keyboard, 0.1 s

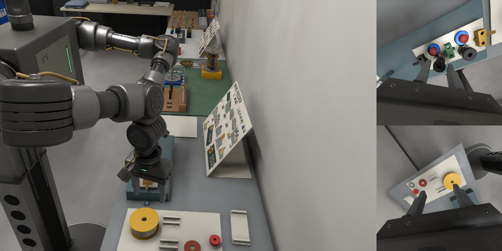R -81 593 563, 0 100 0, -95 0 32, 66. L -136 743 914, 0 100 0, -61 0 -79, 40. Camera 1705, 2 54 84, 100 -4 0

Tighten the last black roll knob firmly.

-
